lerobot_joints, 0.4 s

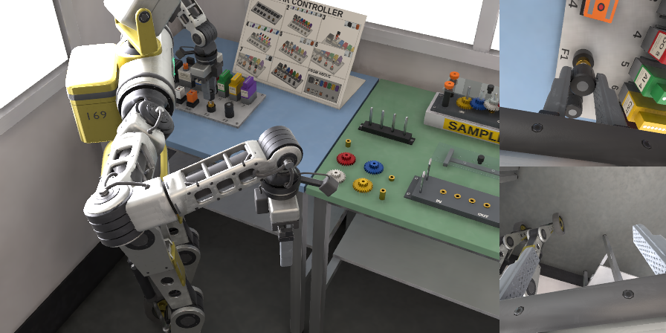R joints 50 104 -34 110 105 -103 12, 290 -475 352, 0 0 -100, 0 -100 0, 110. L joints 13 107 -64 133 63 -43 -172, 193 397 79, 0 0 -100, 58 82 0, 27. Torso joints 484. Base. Camera 178 -1261 1232, 6 74 -67, 99 -11 -4
{"right_j1.pos": 50.3, "right_j2.pos": 104.2, "right_j3.pos": -33.6, "right_j4.pos": 109.8, "right_j5.pos": 104.8, "right_j6.pos": -103.2, "right_j7.pos": 11.8, "right_grip.pos": 100, "left_j1.pos": 12.7, "left_j2.pos": 106.6, "left_j3.pos": -64.2, "left_j4.pos": 132.9, "left_j5.pos": 63.4, "left_j6.pos": -42.7, "left_j7.pos": -172.1, "left_grip.pos": 24, "t1.pos": 483.7, "forward.pos": 0.0, "left.pos": 0.0, "turn_left.pos": 0.0}

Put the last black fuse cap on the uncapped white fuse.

{"right_j1.pos": 50.3, "right_j2.pos": 104.2, "right_j3.pos": -33.6, "right_j4.pos": 109.8, "right_j5.pos": 104.8, "right_j6.pos": -103.2, "right_j7.pos": 11.8, "right_grip.pos": 100, "left_j1.pos": 12.1, "left_j2.pos": 105.2, "left_j3.pos": -64.7, "left_j4.pos": 131.8, "left_j5.pos": 61.9, "left_j6.pos": -42.4, "left_j7.pos": -171.4, "left_grip.pos": 0, "t1.pos": 483.7, "forward.pos": 0.2, "left.pos": 0.0, "turn_left.pos": 0.0}
